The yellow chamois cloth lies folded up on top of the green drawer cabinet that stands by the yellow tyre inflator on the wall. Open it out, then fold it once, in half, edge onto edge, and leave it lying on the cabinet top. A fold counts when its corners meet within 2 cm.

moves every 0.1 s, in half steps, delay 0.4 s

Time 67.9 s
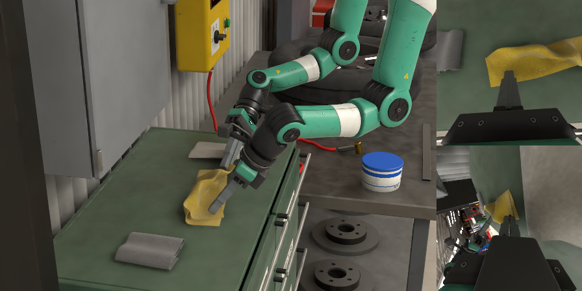C524 R499682621466551421545583535002e573632694 L492684577444582515526500597000e580633594

L501504483499518499500
L502502482499520499500
R503506500 L501502480499522499500
L501502477500524500500
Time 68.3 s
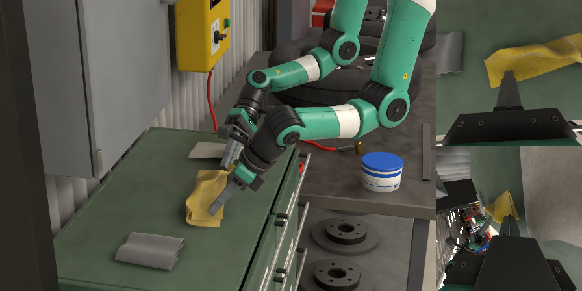C524 R499682621466551421545583534002e573632694 L492684576445581518531500595000e579632592

L500502479500524500500
L502502485500518500500
L502502493499510499500
hold
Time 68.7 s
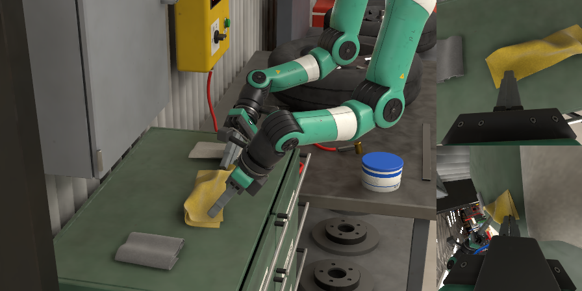C524 R499682621466551421545583534002e573632693 L492684573448582524542500591000e575631589

L501502499
hold
hold
L501496499
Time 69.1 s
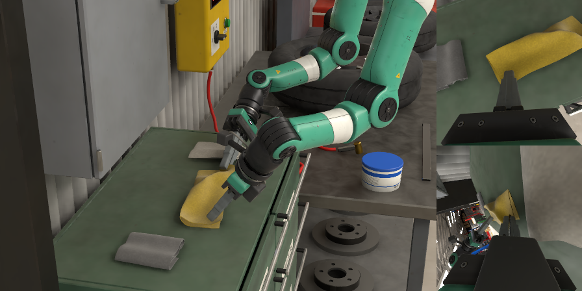C524 R499682621466551421545583534002e573632693 L492684570450581531552500585000e572629585

L503488500499498499500
L503482500
L503478503
L502476514501502499500
L501472528500504500500
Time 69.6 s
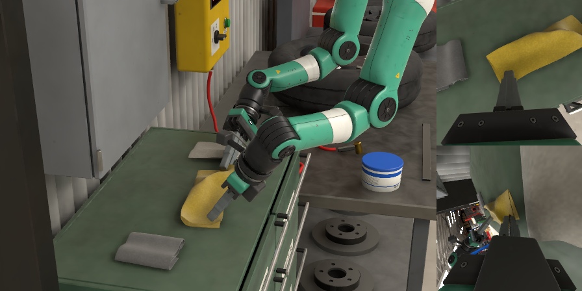C524 R499682621466551421545583535002e573632693 L492684570451582530553500585000e572629585

L497468551500508500500
L498468569501510501500
L497472581503512500500
L500480584504512502500
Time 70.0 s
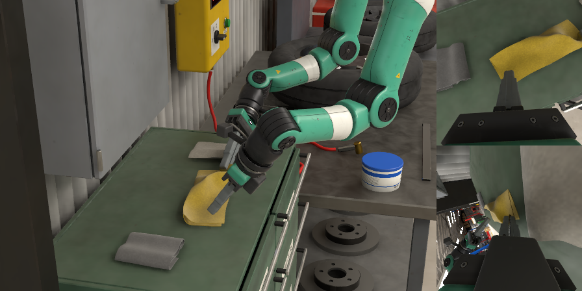C524 R499682621466551421545583535002e573632693 L492680571452582530553500585000e572629585

L497488581503512503500
L497496575503512503500
L496500571503512503500
L496502571503510503500
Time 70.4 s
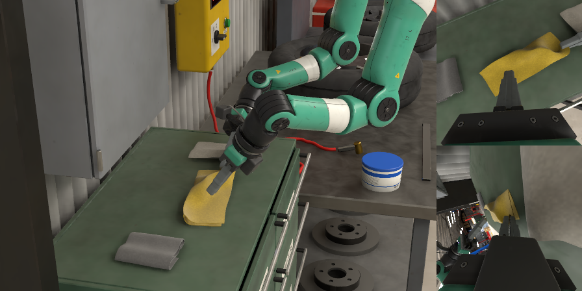C524 R499682621466551421545583535002e573632693 L492674583453582533557500582000e573630589

L498504572503510503500
L498504572503512503500
L499504571504512502500
L498504566504512502500
